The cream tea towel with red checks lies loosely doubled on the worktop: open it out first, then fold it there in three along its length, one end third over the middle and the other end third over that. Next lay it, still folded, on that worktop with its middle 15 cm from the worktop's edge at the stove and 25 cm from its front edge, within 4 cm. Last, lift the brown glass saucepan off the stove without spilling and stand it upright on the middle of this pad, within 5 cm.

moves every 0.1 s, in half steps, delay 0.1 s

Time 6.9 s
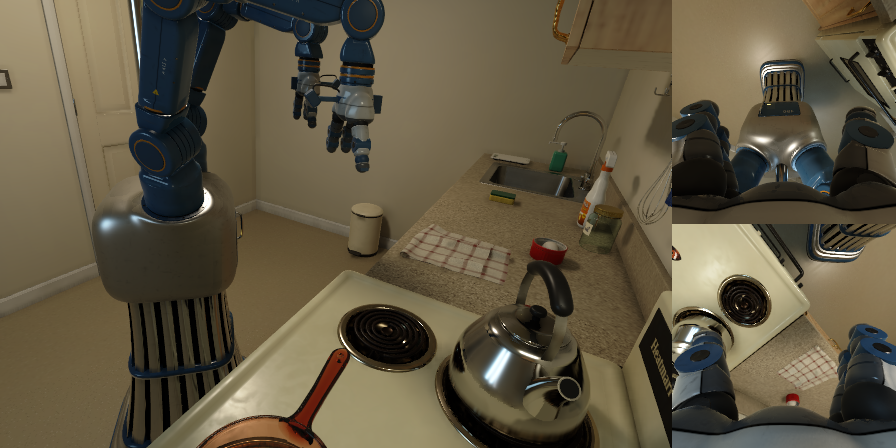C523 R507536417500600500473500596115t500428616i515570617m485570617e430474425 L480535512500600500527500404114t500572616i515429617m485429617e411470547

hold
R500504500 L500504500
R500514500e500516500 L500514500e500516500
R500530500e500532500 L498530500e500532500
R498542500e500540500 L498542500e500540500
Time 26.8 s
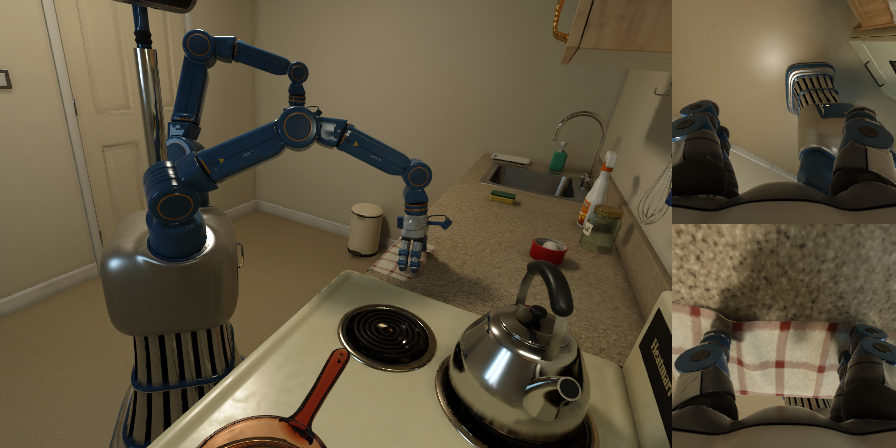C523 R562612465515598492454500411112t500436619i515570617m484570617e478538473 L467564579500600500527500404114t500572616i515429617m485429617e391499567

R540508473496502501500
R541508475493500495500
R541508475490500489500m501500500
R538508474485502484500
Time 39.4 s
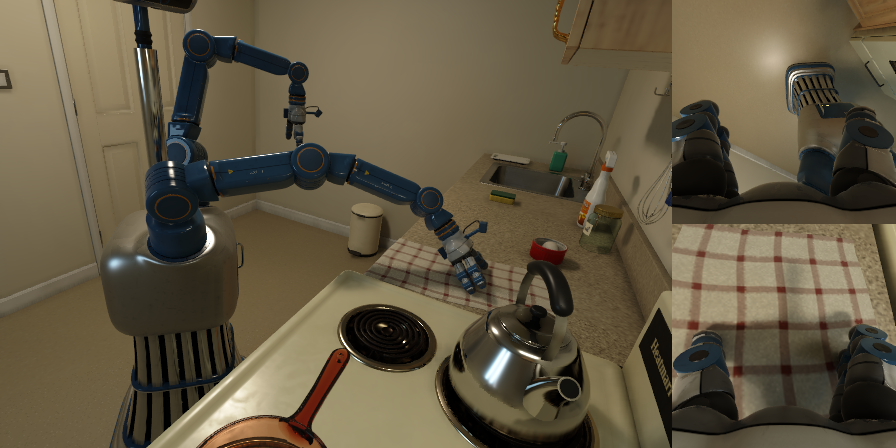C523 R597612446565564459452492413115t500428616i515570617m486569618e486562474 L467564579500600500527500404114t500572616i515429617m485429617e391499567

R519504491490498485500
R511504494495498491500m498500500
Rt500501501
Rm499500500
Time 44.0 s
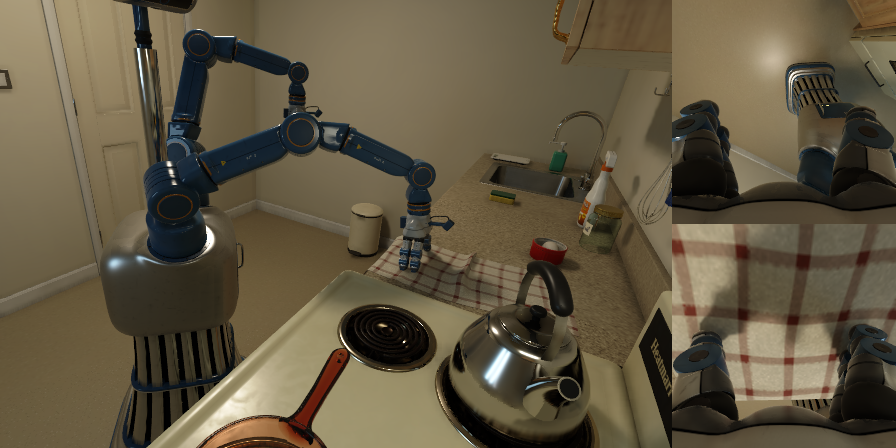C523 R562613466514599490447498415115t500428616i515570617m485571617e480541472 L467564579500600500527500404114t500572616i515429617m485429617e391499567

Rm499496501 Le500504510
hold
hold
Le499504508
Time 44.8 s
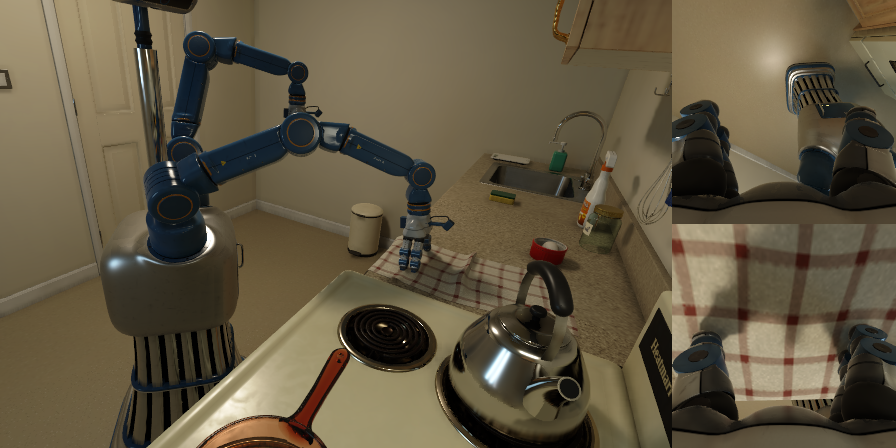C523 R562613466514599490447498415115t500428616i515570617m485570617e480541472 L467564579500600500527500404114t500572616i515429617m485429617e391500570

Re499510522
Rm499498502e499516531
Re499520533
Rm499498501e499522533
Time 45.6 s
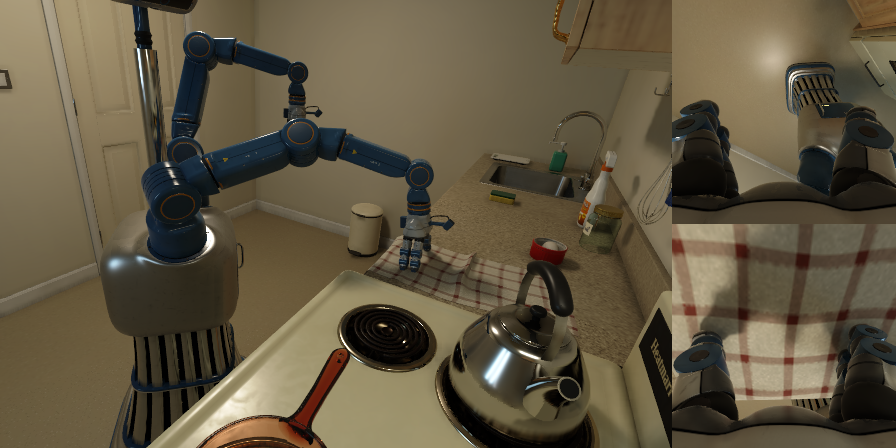C523 R562613467514599489447498415115t500428616i515570617m485570618e479548483 L467564579500600500527500404114t500572616i515429617m485429617e391500570

R502498500t500504501i500495500m499495500e501526520 L505502495498498498500t500496500i500505500m500505500
R502486500t500511501i500489500m500490500 L514510486493494495500t500489500i500511500m500511500
R498472500500498498500t500512500i500488500m500488500 L522520474485490492500t500488500i500512500m500512500
R490460500495494497500t500510499i500490499m500490499 L531526463478486487500t500489499i500511499m500511499
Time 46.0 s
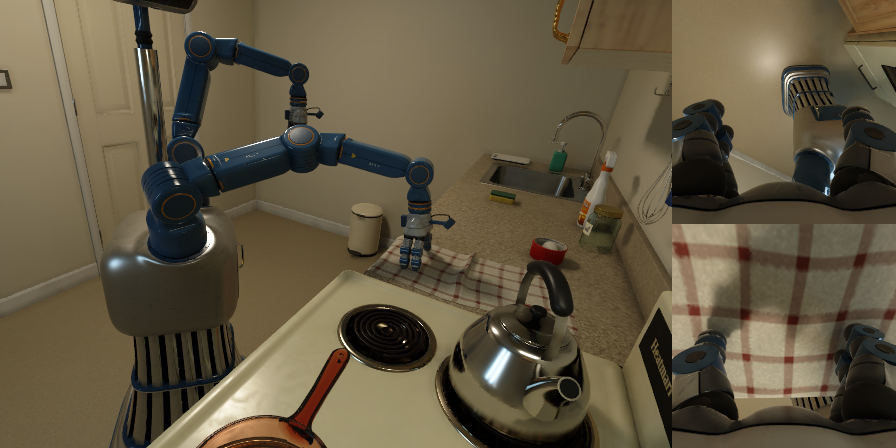C523 R563611466514598490447498415107t500434617i515563618m484563618e479552487 L469565577502600496530495405107t500566617i515436618m485436618e391500571

R479460497489486496500t500509498i500490499m500490499 L541534451473482482500t500490499i500510499m500510499
R465466495479472493500t500510499i500489499m500489499 L552542441468478479500t500489500i500511500m500511500
R448470494470460489500t500511500i500488500m500488500 L557546438466478475500t500488500i500512500m500512500
R440470493468454487500t500512500i500488500m500488500 L555548437464476475500t500488500i500512500m500512500
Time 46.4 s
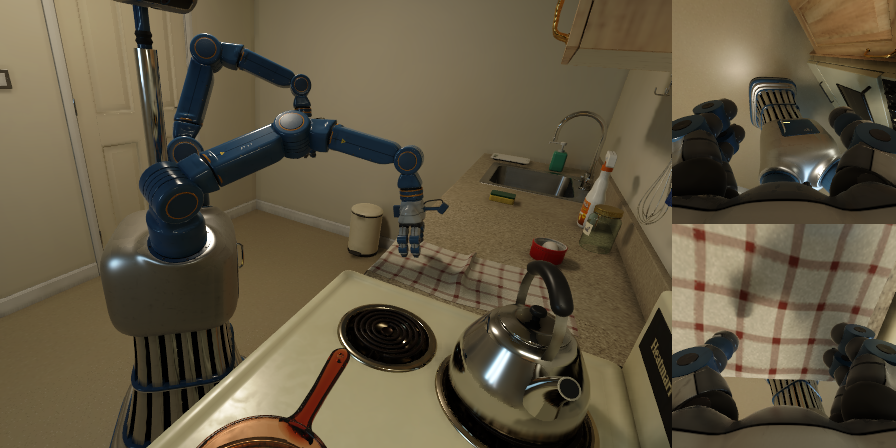C523 R557603466521596481462490408083t500446616i515551617m485551617e473545494 L480574566518595476541470414082t500553616i515448617m485448617e395501572

R436468494466454487500t500512500i500487500m500487500 L555546435464476475500t500488500i500512500m500512500e523516521
R438470491464454487500t500512500i500488500m500488500 L558546432464476475500t500488500i500512500m500512500
R438472491464452487500t500509500i500492500m500492500e410458544 L559548434464476475500t500498500i500501500m500501500
R438474493463454485500t500507499i500495499m500495499e410454530 L557548434464476475500t500493499i500506499m500506499
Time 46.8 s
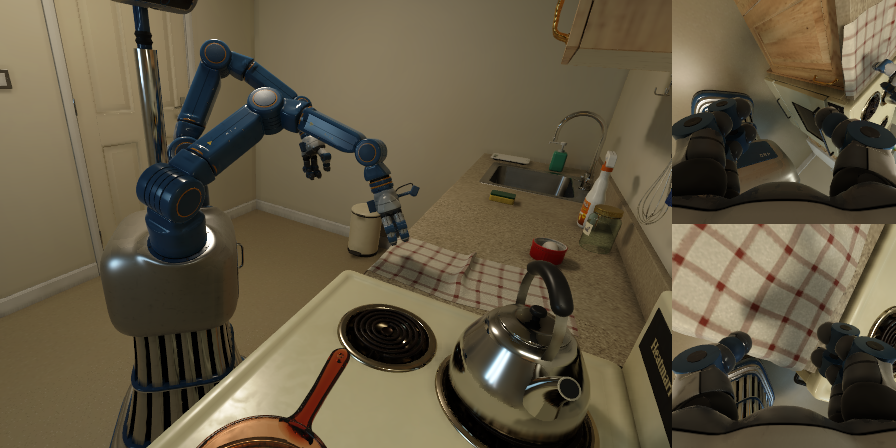C523 R543597464540586468494468406057t500459616i515538617m485538617e453533508 L492585551540580456547441434057t500540616i515461618m485461618e401505577

R440482493461458486500t500502500i500499500m500499500e416454517 L557548434466478475500t500496500i500504500m500504500
R443494495459460486500t500501500i500499500m500499500e425462510 L557550436468480475500t500495500i500505500m500505500
R447508498457464486500t500507498i500494499m500494499e438476508 L559548438472482474500t500498500i500501500m500501500
R452522501455470485500t500501500i500499500m500499500 L560544442476484473500t500491498i500507499m500507499e560680612
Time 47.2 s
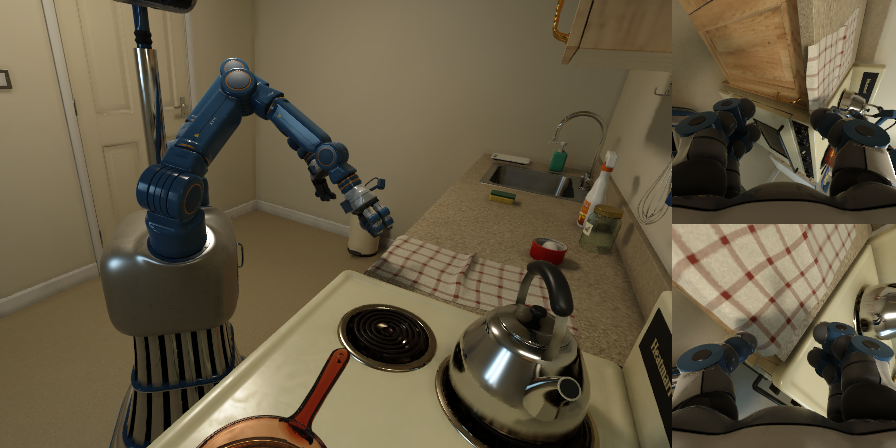C523 R530594463561570461518441422051t500463616i515536617m485536617e435523512 L505596537561559447543419460049t500536616i515465617m485465617e412518590

R456534505453474483500t500503500i500498500m500498500 L560540442478486473500t500499500i500501500m500501500e562696584
R458546504450476479500t500507498i500494499m500494499 L563536439477488471500t500494499i500505499m500505499
R458556504448478480500t500500501i500500501m500500501 L563540439480490473500t500502501i500500501m500500501
R460558506450480479500 L560542442482490474500
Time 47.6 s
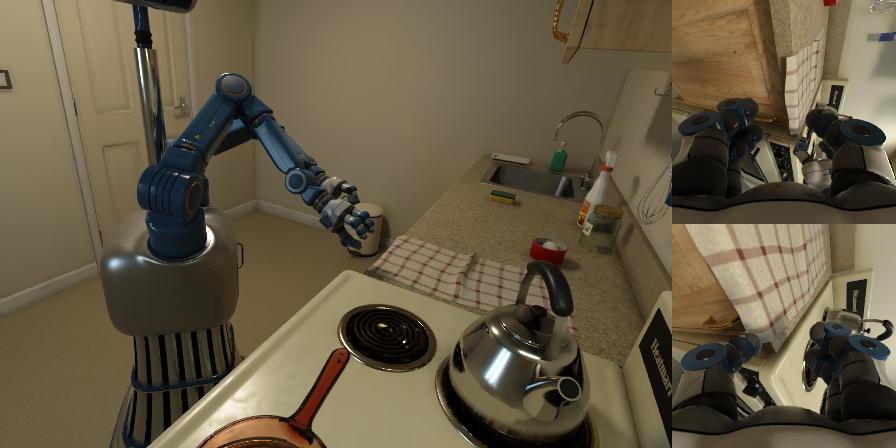C523 R519603464577544454521414453041t500468615i515532617m485532617e427527518 L519606524575537445529407478041t500532615i515468617m485468617e426558608

R468546505459482482500i500502501m500502501 L539528462489492481500
R482524503478490491500 Lt500502500i500499500m500499500
Rt500499500
hold
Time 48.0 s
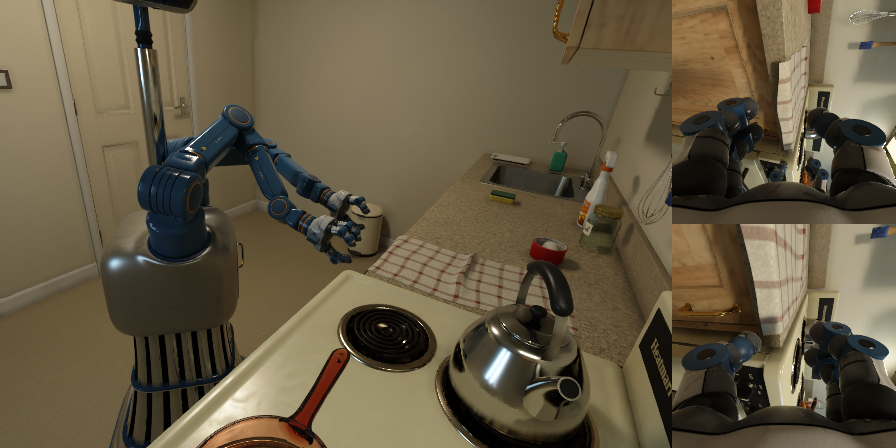C523 R514611465585525454516404478044t500466616i515533618m485533618e424549531 L526611517580526446521403485044t500534616i515467618m485467618e433584605

hold
hold
Re521468480
Re542438461
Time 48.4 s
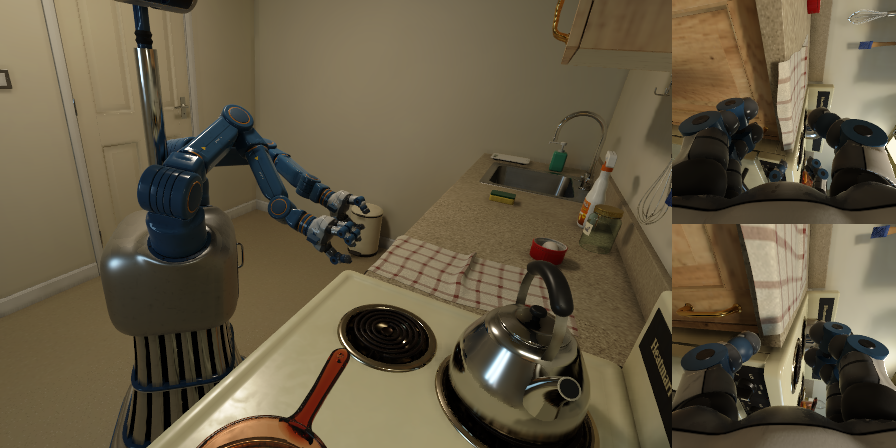C523 R514611465585525454516404478045t500466616i515533618m485533618e424549531 L525611517580525446521403485045t500534616i515467617m485467617e433585605

Re551432452 L502500498
Re554438445
Re555442439
Re556448433
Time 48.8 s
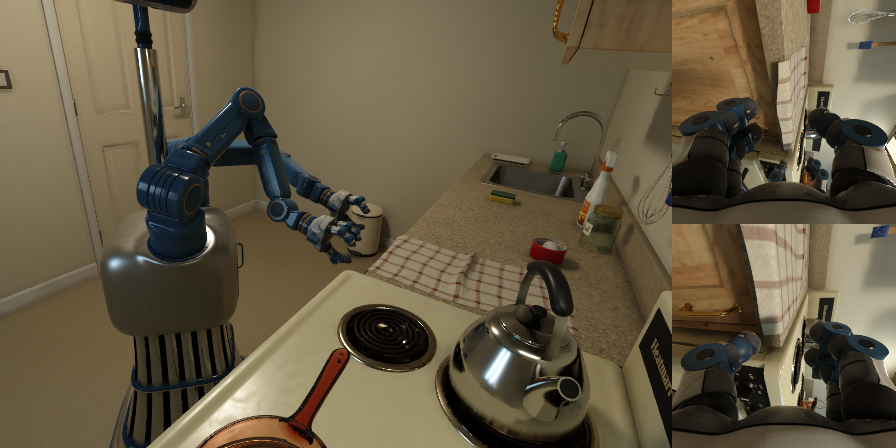C523 R514611465585525454516404478045t500466616i515533618m485533618e434535521 L526611517580525446520403485045t500535616i515467617m485467617e433585605

Re558454428
Re557462424
Re542476443
hold
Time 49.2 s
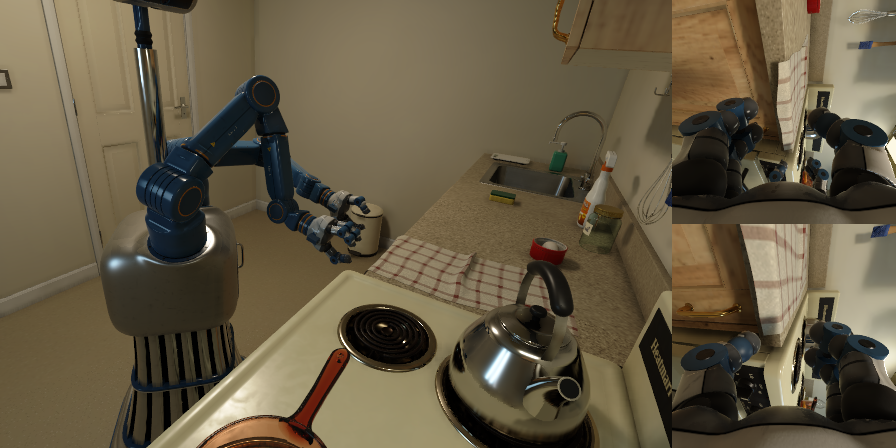C523 R514611465585525454516404478045t500466616i515533618m485533618e447525506 L526611517580525446520403485045t500535616i515467617m485467617e433585605

hold
hold
hold
R505506493495496497500 L511506490497498496500
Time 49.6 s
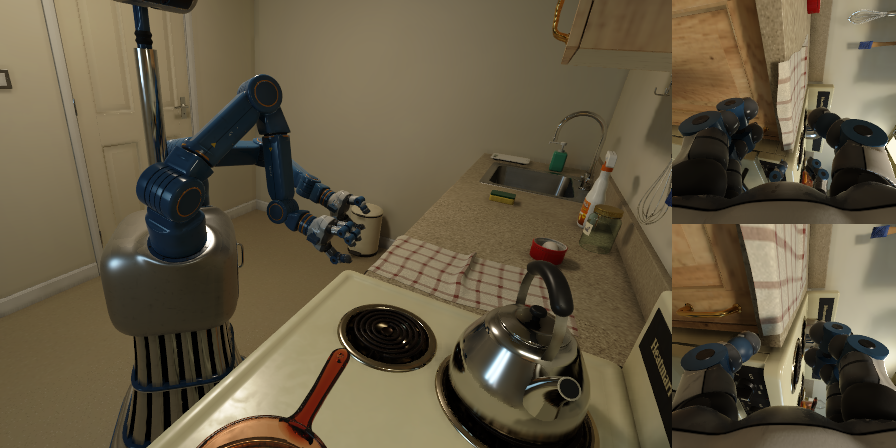C523 R514611465585525454516404478045t500466616i515533618m485533618e449524503 L526611517580525446521403485045t500535616i515467617m485467617e433585605

R511516490491492493500 L524512482495496495500
R516524487487490492500 L534518474495494493500
R518528483484486488500 L540520470492492489500
R517528481482486489500 L539520468492492489500
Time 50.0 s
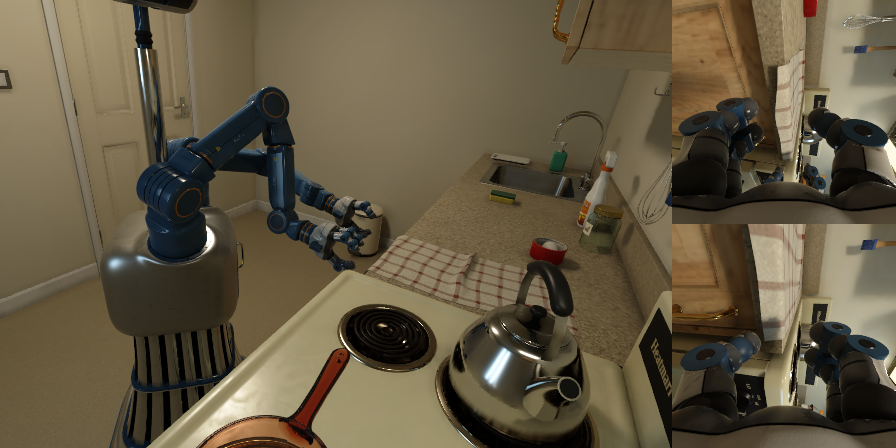C523 R517615462589517458512402486045t500466616i515533618m485533618e453531506 L532614513583520448516402489045t500535616i515467617m485467617e436593601

R520526483484488490500 L541522467494492489500
R520518485489490494500 L541520467492490489500
R518508487 L537520468492490489500
R519502489 L532514475495494493500
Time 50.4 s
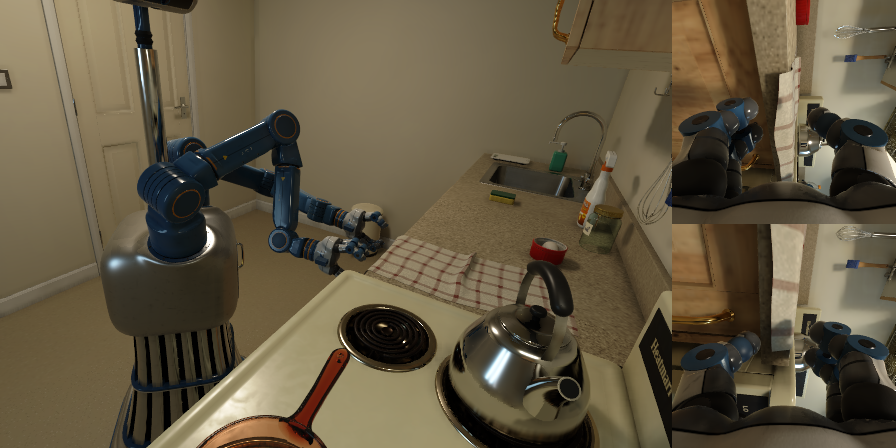C523 R521620459593507464507400497045t500466616i515533618m485533618e461546510 L541619506588510453509400496045t500535616i515467617m485467617e440611589

R518498487500498500500 L529508479497496496500
R515492490 L526500484
R509486495 L522494486e520488483
R504482499 L515488492e519476495
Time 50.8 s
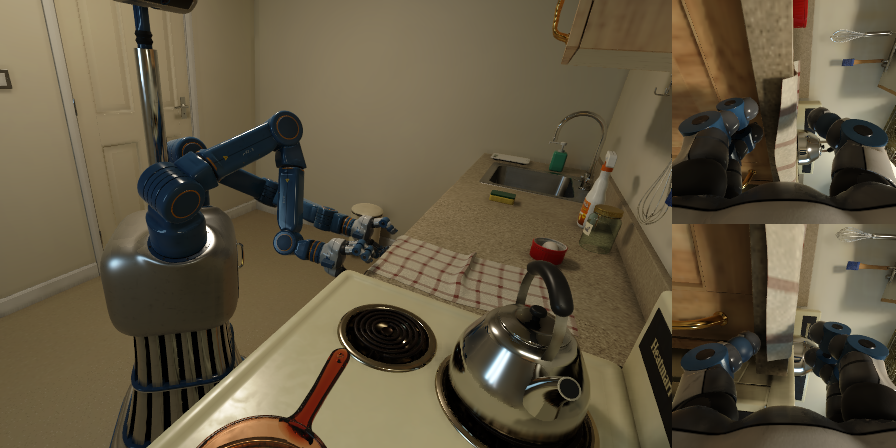C523 R525619457594507465507400497045t500466616i515533618m485533618e463546508 L548620501589507455506400498045t500535616i515467617m485467617e443617580

R500480500 L505480495e516472501
R498480500 L502476500e509474507
R498480500 L500474500
R500482498 L498476500
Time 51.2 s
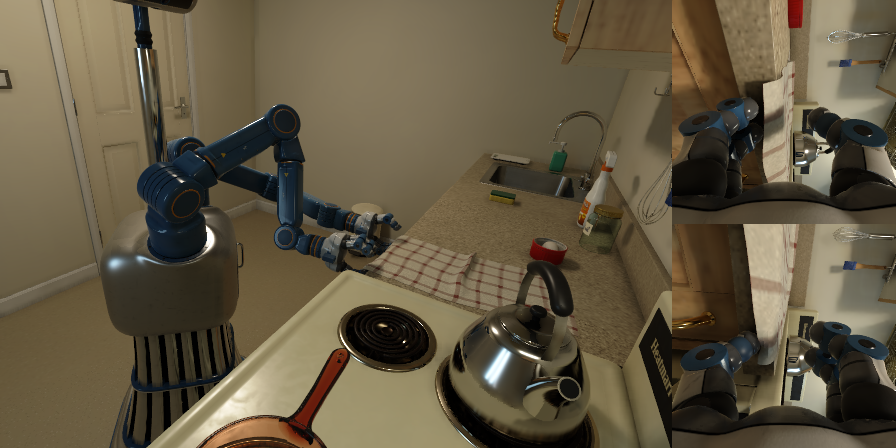C523 R525615457594507465507400497045t500465616i515533618m485533618e461542507 L549616500589507455506400498045t500535616i515467617m485467617e447611580

R500484498 L498480500
R500488500 L498488500
hold
L500498500
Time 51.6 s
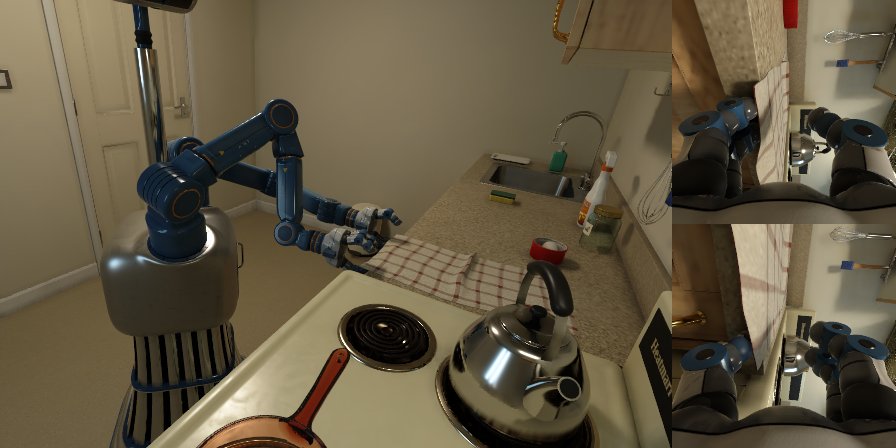C523 R525612457594507465507400497045t500465616i515533618m485533618e460539506 L549613500589507455506400498045t500535616i515467617m485467617e448608581

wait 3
Rt500505500i500495500m500495500 Lt500495500i500505500m500505500
hold
Rt500505500i500495500m500494500 Li500505500m500505500
Rt500505500i500494500m500494500 Lt500495500i500505500m500505500
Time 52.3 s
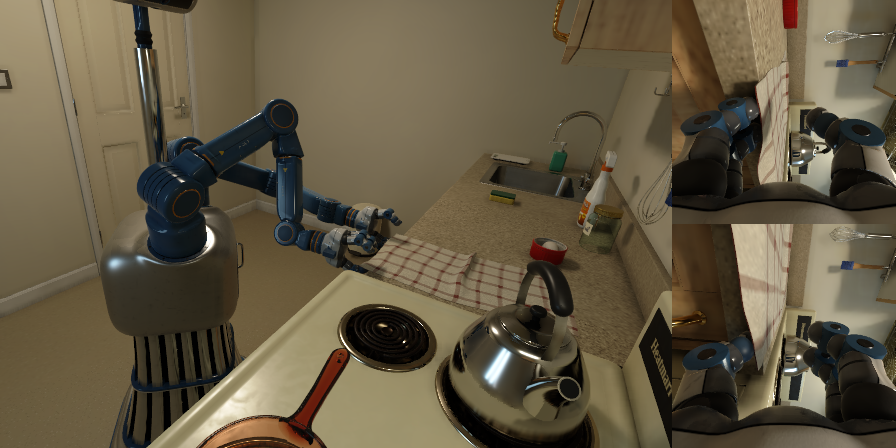C523 R525612457594507465507400497042t500467616i515531618m485531618e460539506 L549613501589507455506400498042t500533616i515468618m485468618e448608581

Rt500505500i500494500m500494500 Lt500495500i500505500m500505500
Rt500505500i500494500m500494500 Lt500495500i500505500m500505500
Rt500506500i500494500m500494500 Lt500495500i500506500m500506500
Rt500506500i500494500m500494500 Lt500495500i500506500m500506500
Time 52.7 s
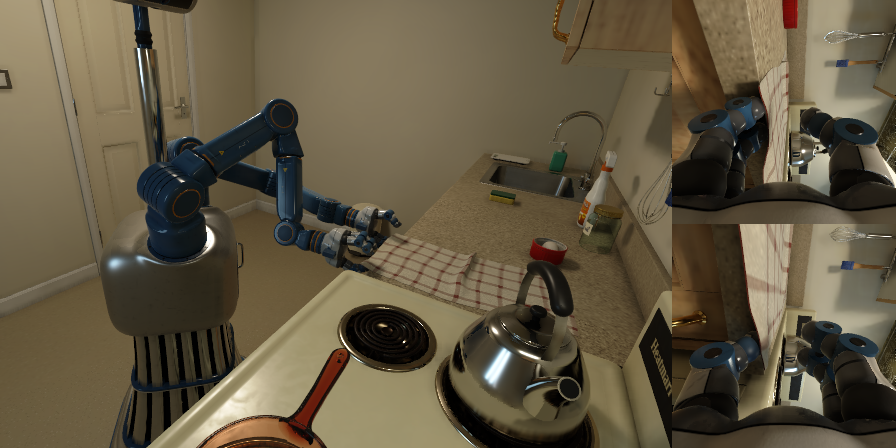C523 R525612457594507465507400497030t500472616i515525618m485524618e460539506 L549613501589507455506400498030t500527616i515474618m485474618e448608581

Rt500506500i500494500m500494500 Lt500495500i500506500m500506500
Rt500506499i500494499m500494499 Lt500495500i500506500m500506500
Rt500506499i500494499m500494499 Lt500495500i500506499m500506499
Rt500506499i500494499m500493500 Lt500495500i500506499m500506499
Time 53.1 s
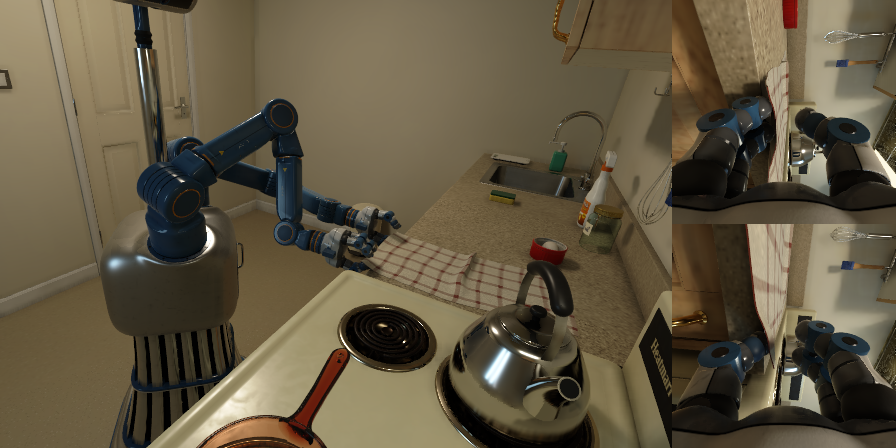C523 R525612457594507465507400497018t500478616i515519618m485518618e460539506 L549613501589507455506400498019t500521616i515480618m485480618e448608581

Rt500505500i500494501m500494502 Lt500495500i500506500m500506500
Rt500504500i500494503m500493502 Lt500495500i500506502m500506502
Rt500504500i500494502m500493500 Lt500495500i500506503m500506503
Rt500505500i500493500m500493499 Lt500495500i500508501m500508501
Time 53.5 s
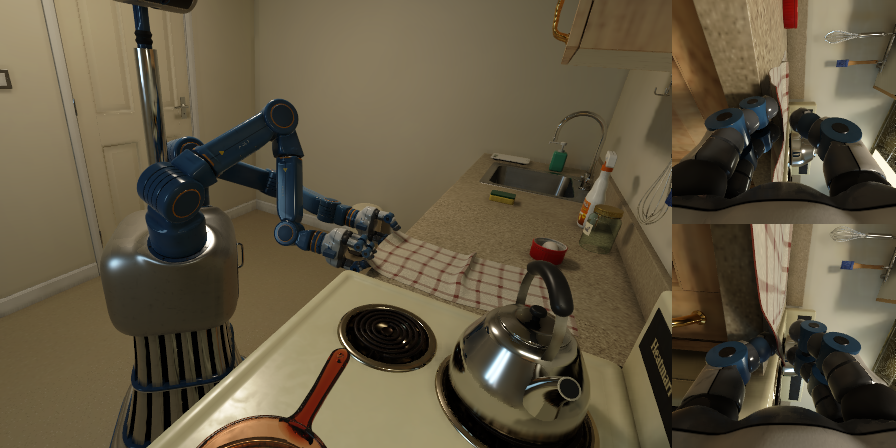C523 R525612456594507465507400497008t500483616i515514618m485514619e460539506 L549613501589507455506400498009t500517616i515485618m485485618e448608581

Rt500505500i500493498 Lt500495500
Rt500505500 Lt500495500i500507498m500507498
Rt500505500i500496498m500497499 Lt500494500
Rt500505500 Lt500494500
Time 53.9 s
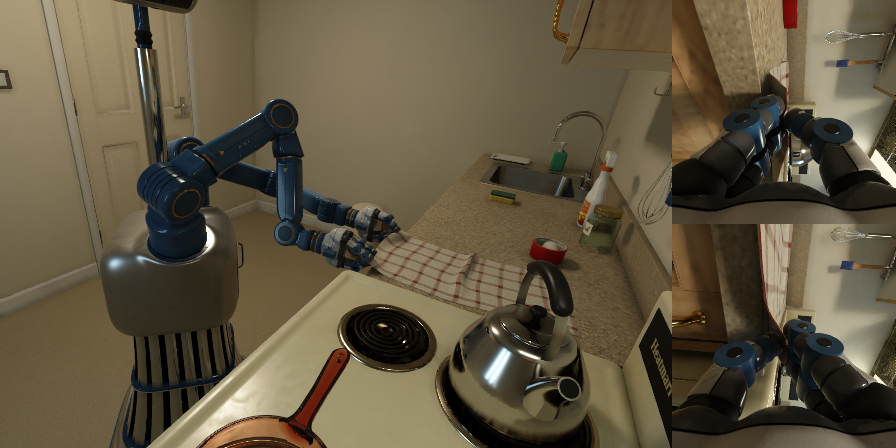C523 R525612457594507465507400497000t500488616i515508620m485508620e460539506 L549613501589507455506400498000t500512616i515491620m485491620e448608581

Rt500506500m500502501 Lt500494499i500502499m500502499
Lt500498499i500503499m500503499
Rt500503498i500501500m501499500 Lm500499500
Rt500506496i500496499m501495498 Lm501498501
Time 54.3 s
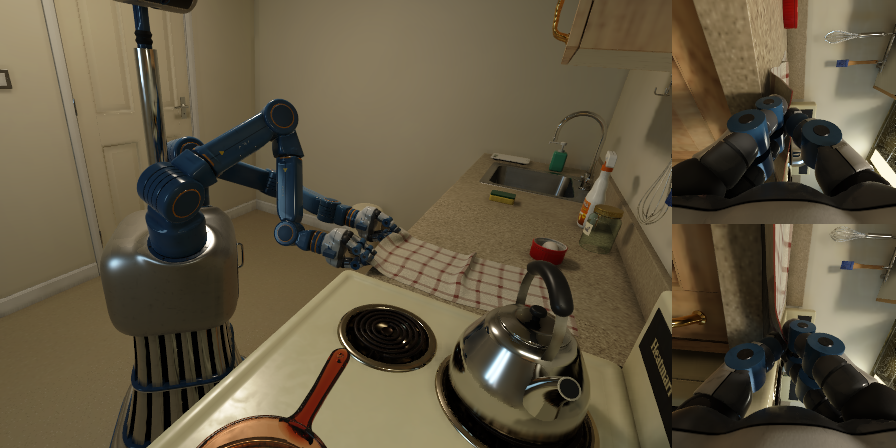C523 R525612457594507465507400497000t500493617i516508620m484509620e460539506 L549613501589507455506400498000t500508618i516494619m484492619e448608581

Rt500508494i499493497m501491496 Li499501500
Rt500509494i499492497
hold
Lt500497499i499498501m500501500
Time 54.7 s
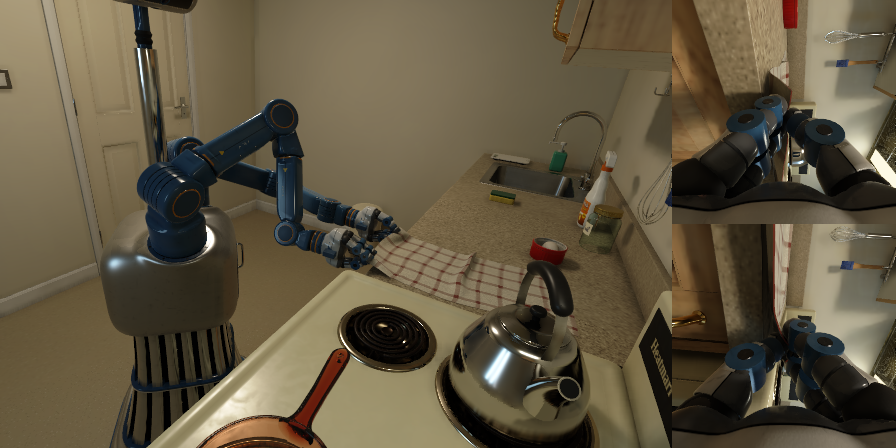C523 R525612457594507465507400497000t500494616i516508620m484509620e460539506 L549613501589507455506400498000t500508617i516494619m485490620e448608581

Lt500494497i499500500m500504498
Lt500491495i499503499m500507497
Lt500490494i499506497m500508496
hold
R500500500500500502500 L500498498502500502500
R500500500503500506500 L502498498503500506500
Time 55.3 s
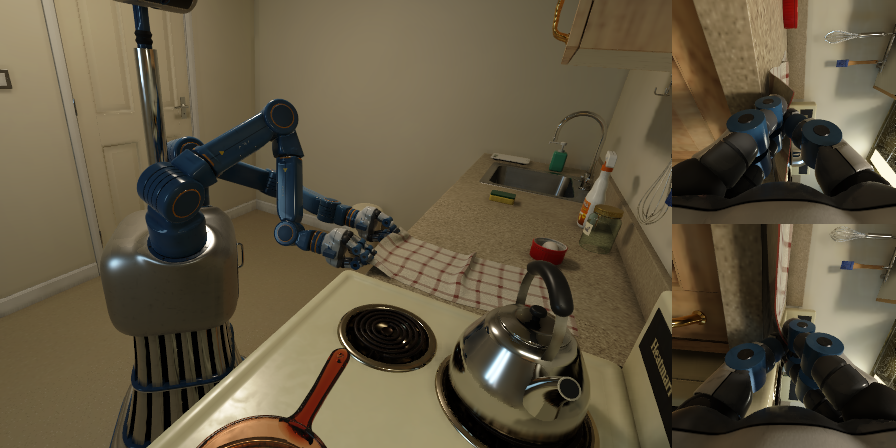C523 R525612457594507465507400497000t500494616i516508619m484508620e460539506 L549613501589507455506400498000t500506616i516494619m484491620e448608581

R500498498503500508500 L502498498503500508500
R502498498504500510500 L502498500505500509500
R502500500504500512500 L502498500505500509500
R500500500504500510500 L504498497505500509500
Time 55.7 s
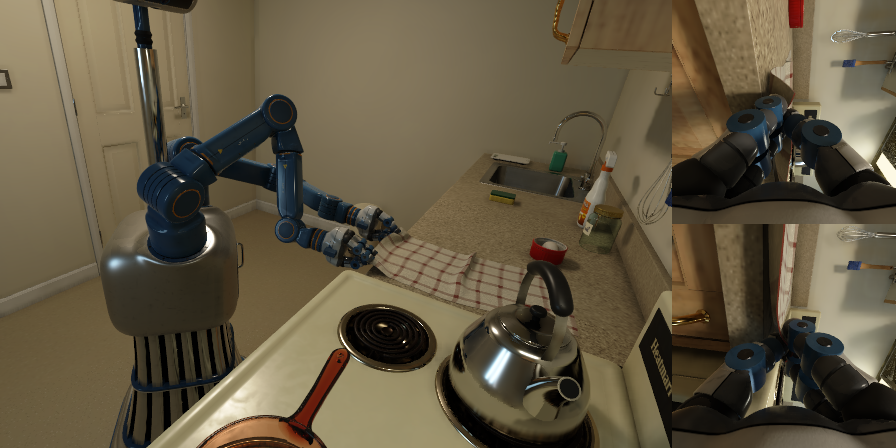C523 R526612456593513465512401495000t500494616i516508619m484508620e459535504 L550612500589513455512401495000t500505616i516494619m484492620e450601582

R500498498504500510500 L504498497505500509500
R502498498504500510500 L502498498504500512500
R502500500504500510500 L502498498504500512500
R500502500504500510500 L502502500505500509500
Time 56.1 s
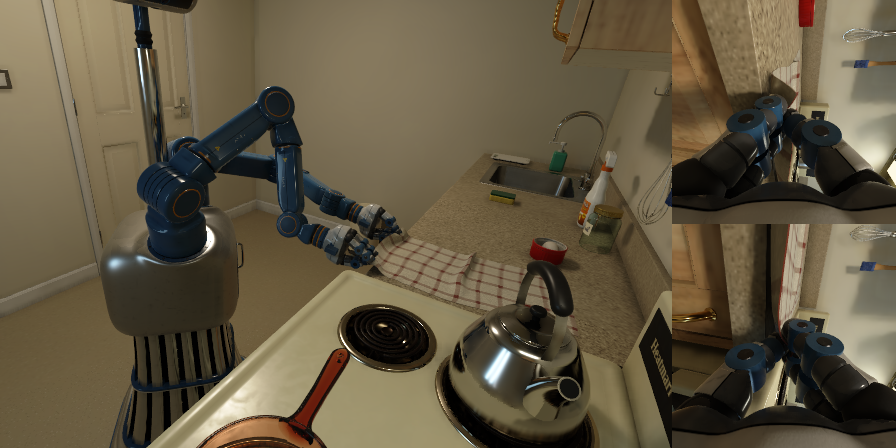C523 R526612456592521466520402493000t500494616i516508619m484508620e458530501 L551612500587521456519402491000t500505616i516494619m484492620e453593582

R500504500504500510500 L502504498505500509500
R500504500504500510500 L504504497505500509500
R500506500503500508500 L502504500503500508500
R500506500 L498506502
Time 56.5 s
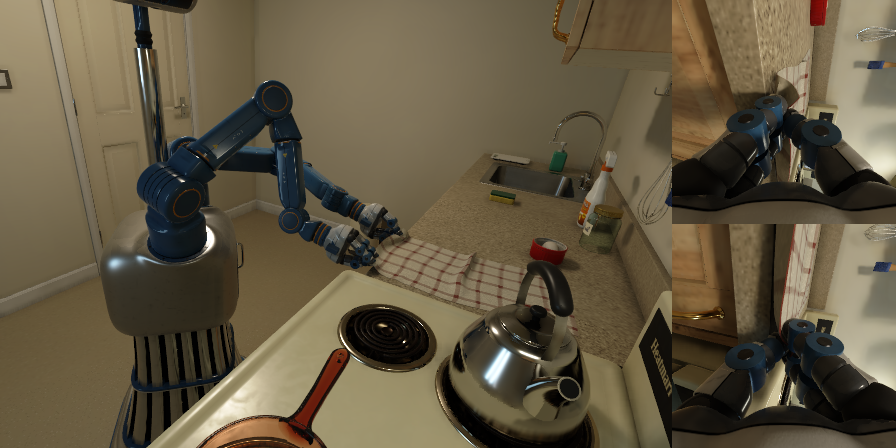C523 R526613456590529467527404490000t500494616i516508619m484508620e457527498 L551613499585529457526404487000t500505616i516494619m484492620e455585580

R498506500 L498506500
R498506500 L498506500
R498506500 L498508500
R498506500 L500508500
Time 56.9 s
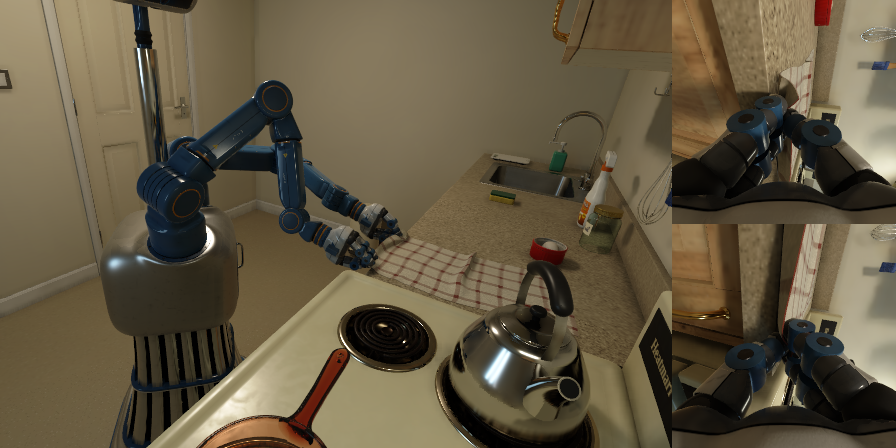C523 R526614456589530467528405489000t500494616i516508619m484508620e458527498 L551614500585530457528405487000t500505616i516494619m483493619e455584580

L500508500
R500504498
hold
Lt500490495i499506497m502506497
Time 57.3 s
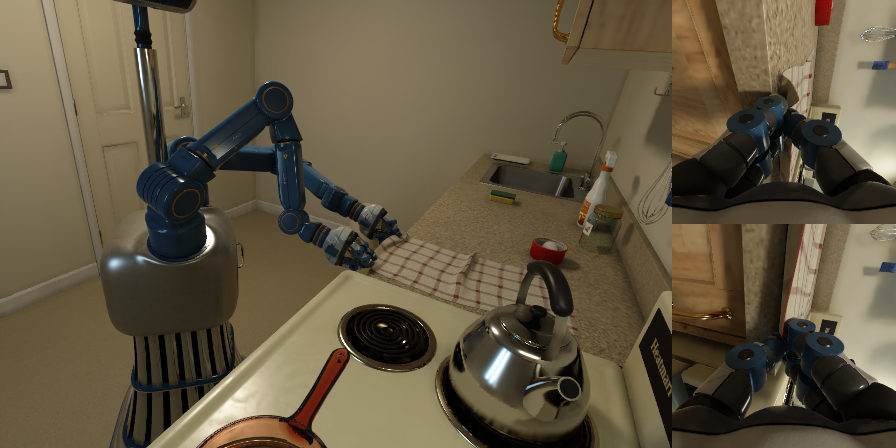C523 R526615456589530467528405489000t500495616i517508619m483508620e458528498 L551614500585530457527405487000t500505616i516494619m483494619e455585580

hold
hold
Lt500491494i499506497m502507497
Li499508496m502507496
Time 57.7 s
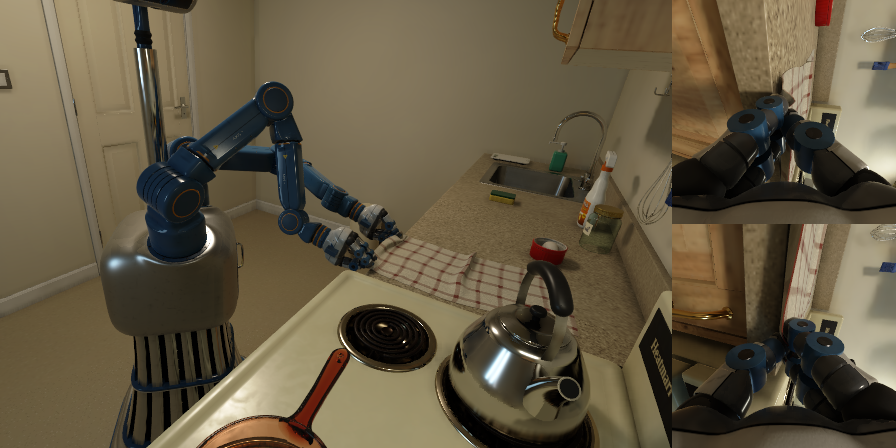C523 R526615456589530467528405489000t500495615i517508619m483508620e458528498 L551614500585530457527405487000t500504616i516495618m482495618e455585580

hold
Lm503507496
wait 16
Lm502506497
R498500498 L498502498500500498500t500496497i499503498m502503498
L494500501499500496500t500510501i499490502m502489502
R496500501 L488500504497500496500t500525502i498478501m502478501
